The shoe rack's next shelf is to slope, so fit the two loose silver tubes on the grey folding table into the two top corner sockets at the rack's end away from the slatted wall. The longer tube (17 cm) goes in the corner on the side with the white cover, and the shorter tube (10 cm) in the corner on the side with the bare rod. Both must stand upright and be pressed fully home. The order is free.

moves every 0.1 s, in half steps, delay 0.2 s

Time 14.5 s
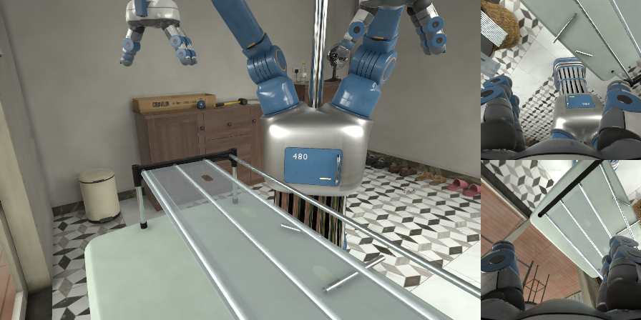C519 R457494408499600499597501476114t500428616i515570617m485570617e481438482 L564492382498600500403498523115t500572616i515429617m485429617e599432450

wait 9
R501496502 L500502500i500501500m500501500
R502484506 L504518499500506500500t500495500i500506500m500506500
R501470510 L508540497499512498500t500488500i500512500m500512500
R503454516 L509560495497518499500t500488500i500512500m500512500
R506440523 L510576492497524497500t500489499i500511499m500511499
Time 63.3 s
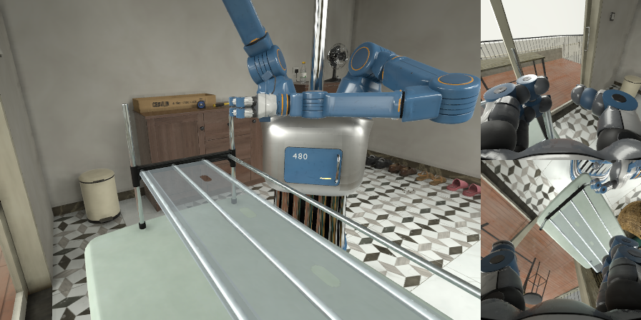C519 R461454423499600499597501476114t500428616i515570617m485570617e487431489 L495526447400500507507500600024t500524608i515477610m488477609e622520418

L498526501m491500501
L498528501m489500501
L498528501m487500501
L497524499m486500501
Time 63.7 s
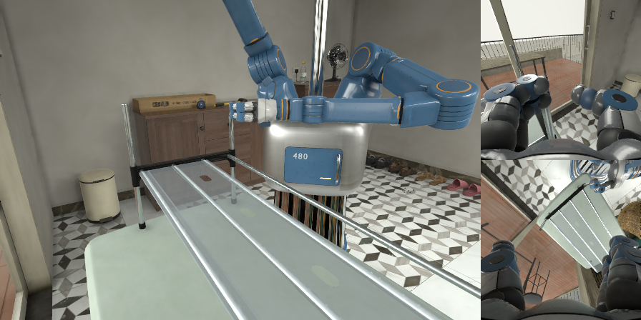C519 R461454423499600499597501476114t500428616i515570617m485570617e487431489 L495529448400499507507501600024t500524608i516477610m494477609e622524419

L497518499m485500501
Lm484500500
Lm483500500
Lm483500500
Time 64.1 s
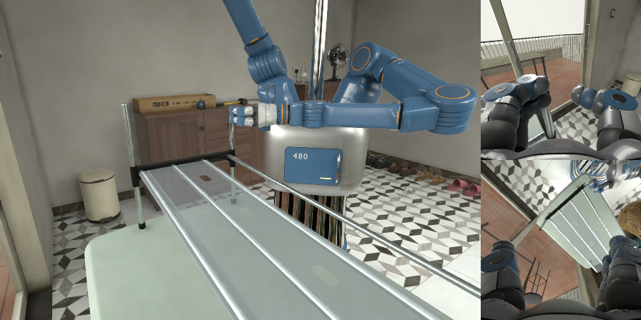C519 R461454423499600499597501476114t500428616i515570617m485570617e487431489 L495532448400499507507502600024t500524608i516477610m494477609e622527420

Lm483500499
Lm483500499
Lm483500499
Lm483500499
Lm482500498
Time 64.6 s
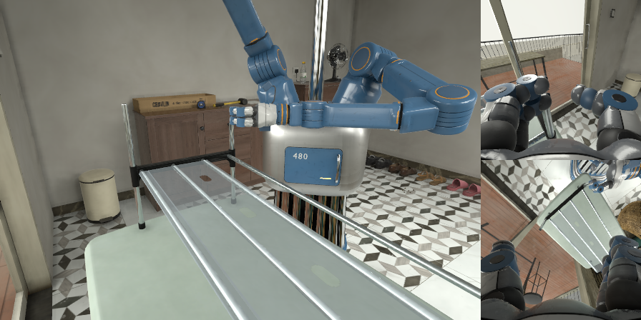C519 R461454423499600499597501476114t500428616i515570617m485570617e487431489 L495532448400499507507502600024t500524608i515477610m489477609e622527420

hold
Lm481500498
hold
Lm482501498
hold
Lm481501498
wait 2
Lm480500498
Lm480500497
hold
Lm479501497
L497518499m479501497
L497520499m478501497
L497522499m478501496
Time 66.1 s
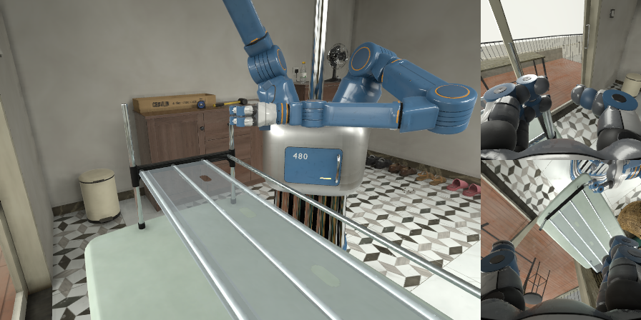C519 R461454423499600499597501476114t500428616i515570617m485570617e487431489 L495532448400499507507502600024t500524608i515477610m487477609e622526420

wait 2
Lm477500496
hold
Lm476500495
hold
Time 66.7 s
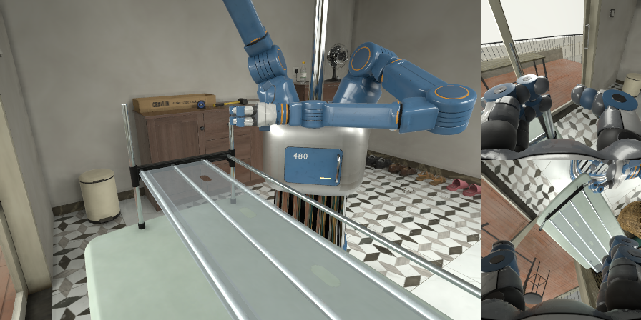C519 R461454423499600499597501476114t500428616i515570617m485570617e487431489 L495532448400499507507503600024t500524608i515477610m487477609e622527420

hold
L499502498t500505500i500495500m475495495
L501482496t500511500i500489500m475488495
L504468494t500513501i500488501m477484495
L516460492m484484496
L551454489m492486498
